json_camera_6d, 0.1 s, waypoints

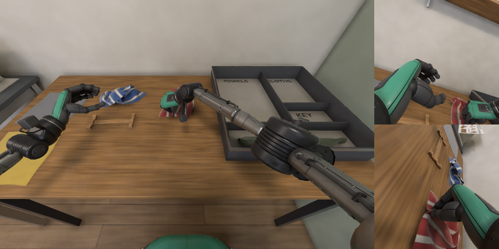R -74 -64 728, 7 30 95, -99 -13 11, 0, tips 12 40 126, 17 52 126, 2 49 127, -12 47 122, -28 49 109. L -302 -93 511, 74 -26 62, 43 89 -14, 40, tips 15 -19 125, 21 -74 125, 4 -74 125, -13 -75 121, -27 -77 109. Base. Head 0 43. Camera 535, 0 -67 -74
{"right": {"position": [-0.074, -0.064, 0.728], "rotation": [-0.156, 0.946, -0.284, -0.985, -0.129, 0.113], "gripper": 0.000, "thumb": [0.012, 0.040, 0.126], "index": [0.017, 0.052, 0.126], "middle": [0.002, 0.049, 0.127], "ring": [-0.012, 0.047, 0.122], "little": [-0.028, 0.049, 0.109]}, "left": {"position": [-0.302, -0.093, 0.511], "rotation": [0.518, -0.373, -0.770, 0.435, 0.890, -0.138], "gripper": 0.040, "thumb": [0.015, -0.019, 0.125], "index": [0.021, -0.074, 0.125], "middle": [0.004, -0.074, 0.125], "ring": [-0.013, -0.075, 0.121], "little": [-0.027, -0.077, 0.109]}, "base": [0.000, 0.000, 0.000], "head": [-0.001, 0.749]}

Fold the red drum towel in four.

{"right": {"position": [-0.074, -0.080, 0.706], "rotation": [-0.154, 0.945, -0.289, -0.985, -0.125, 0.119], "gripper": 0.001, "thumb": [0.017, 0.068, 0.115], "index": [0.019, 0.036, 0.120], "middle": [0.004, 0.040, 0.122], "ring": [-0.012, 0.047, 0.122], "little": [-0.028, 0.049, 0.109]}, "left": {"position": [-0.303, -0.093, 0.511], "rotation": [0.524, -0.367, -0.768, 0.425, 0.895, -0.138], "gripper": 0.040, "thumb": [0.015, -0.019, 0.125], "index": [0.021, -0.074, 0.126], "middle": [0.004, -0.075, 0.125], "ring": [-0.013, -0.074, 0.121], "little": [-0.027, -0.077, 0.109]}, "base": [0.000, 0.000, -0.001], "head": [0.004, 0.749]}
